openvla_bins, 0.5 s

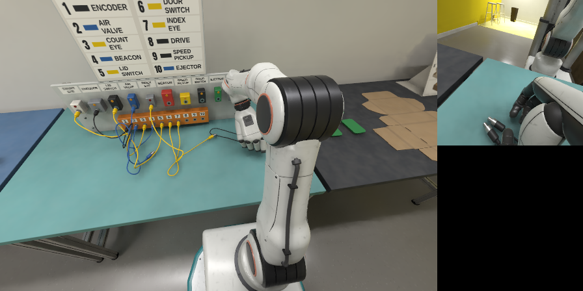R 192 -6 733, 37 51 78, 11 81 -58, 12, tips 24 43 154, 24 91 157, 9 62 105, -14 57 94, -30 55 85. Base. Head -8 49. Camera 1410, 0 -66 -75

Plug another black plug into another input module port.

128 136 134 126 132 132 22 128 128 128 128 128 128 128 128 128 128 128 128 128 128 128 128 128 128 128 128
